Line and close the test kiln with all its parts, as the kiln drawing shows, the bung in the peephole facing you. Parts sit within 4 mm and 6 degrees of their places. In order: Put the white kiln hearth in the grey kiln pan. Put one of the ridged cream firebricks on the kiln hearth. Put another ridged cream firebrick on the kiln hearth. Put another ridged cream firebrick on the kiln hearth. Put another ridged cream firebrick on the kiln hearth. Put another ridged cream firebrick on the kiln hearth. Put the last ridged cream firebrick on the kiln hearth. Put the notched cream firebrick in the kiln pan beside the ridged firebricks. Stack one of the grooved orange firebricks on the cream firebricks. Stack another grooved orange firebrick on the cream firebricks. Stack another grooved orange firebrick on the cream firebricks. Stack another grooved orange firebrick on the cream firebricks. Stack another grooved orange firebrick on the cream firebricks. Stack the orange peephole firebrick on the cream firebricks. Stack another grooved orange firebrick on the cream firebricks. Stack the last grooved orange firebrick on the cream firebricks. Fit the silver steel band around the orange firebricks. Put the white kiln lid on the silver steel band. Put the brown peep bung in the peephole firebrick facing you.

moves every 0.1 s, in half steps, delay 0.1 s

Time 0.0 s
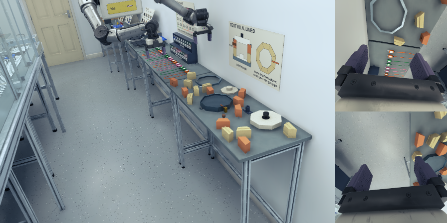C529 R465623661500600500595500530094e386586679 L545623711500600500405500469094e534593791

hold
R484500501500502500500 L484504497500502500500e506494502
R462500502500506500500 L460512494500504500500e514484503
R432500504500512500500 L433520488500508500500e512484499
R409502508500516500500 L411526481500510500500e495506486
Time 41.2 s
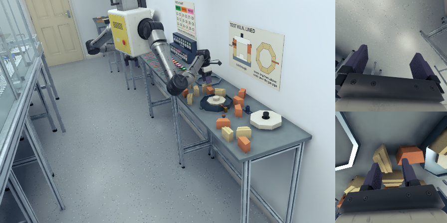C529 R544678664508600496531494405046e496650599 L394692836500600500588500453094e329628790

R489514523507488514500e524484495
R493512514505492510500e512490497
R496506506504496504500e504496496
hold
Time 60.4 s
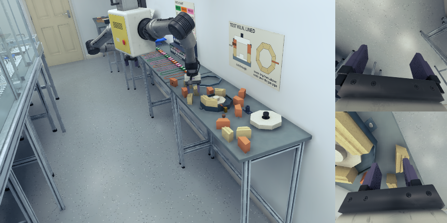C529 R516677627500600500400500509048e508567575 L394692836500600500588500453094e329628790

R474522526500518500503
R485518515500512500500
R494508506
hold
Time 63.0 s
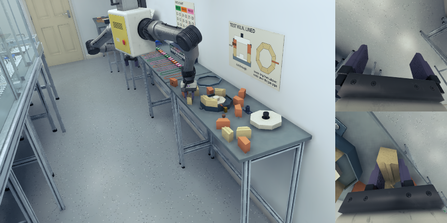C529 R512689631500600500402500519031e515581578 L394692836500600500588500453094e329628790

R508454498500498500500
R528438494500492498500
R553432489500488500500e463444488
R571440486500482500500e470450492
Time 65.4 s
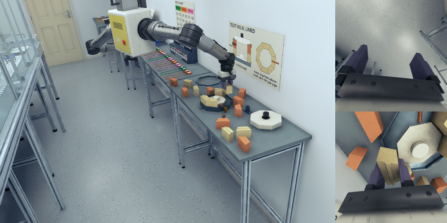C529 R569675620500600500405500468031e517580580 L394692836500600500588500453094e329628790

R496530498
R498526500
R500520500
R500518500
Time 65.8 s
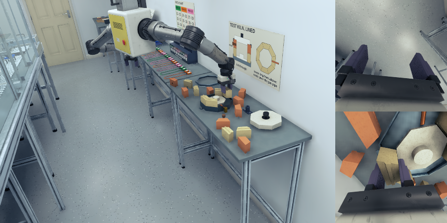C529 R568680620500600500405500468031e519582580 L394692836500600500588500453094e329628790

R500518500
R500516500
R500514498
R500508498
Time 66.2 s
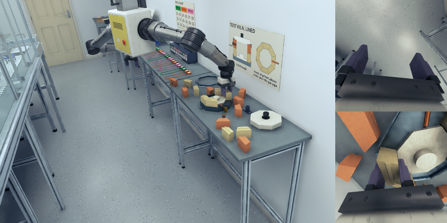C529 R568684620500600500405500468031e520584581 L394692836500600500588500453094e329628790

hold
hold
R500500500500500500514
R500500500500500500512
hold
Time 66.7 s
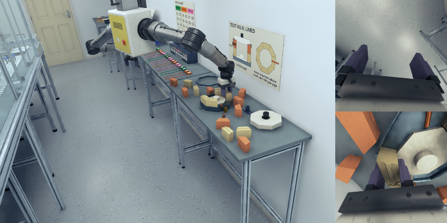C529 R568684620500600500405500468033e520585581 L394692836500600500588500453094e329628790

hold
hold
hold
R500486500
R500462502
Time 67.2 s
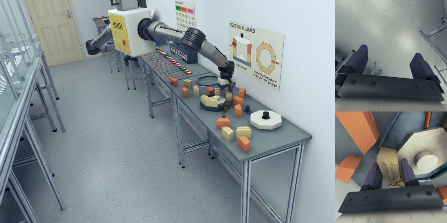C529 R568684620500600500405500468043e520585581 L394692836500600500588500453094e329628790

R483448515500502498500
R453456541500508500500
R430474562500514500500
R419490571500516500500
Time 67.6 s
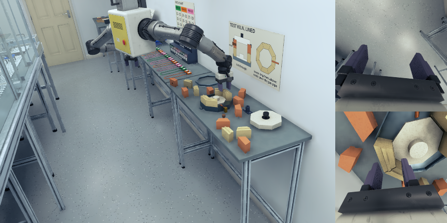C529 R564675624500600500404500470043e517579579 L395692836500600500588500453094e329628790

R415498573500516500505
R415500573500514502500
R417500573500514502500
R417500573500516500500
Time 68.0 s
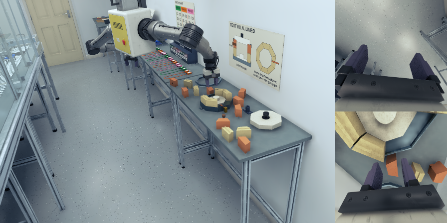C529 R546674639501600500402500481043e518580580 L394692836500600500588500453094e329628790

R422506567502516500505
R428514562502514502500
R445522549500510502500
R464526532500506500500
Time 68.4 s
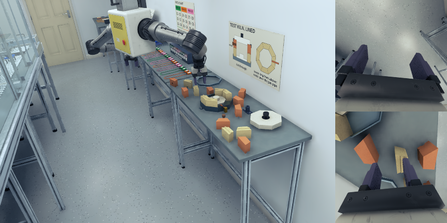C529 R528676655500600500400500493048e523593584 L394692836500600500588500453094e329628790

R481522517500504500500
R494512506500502500503
hold
R500500500
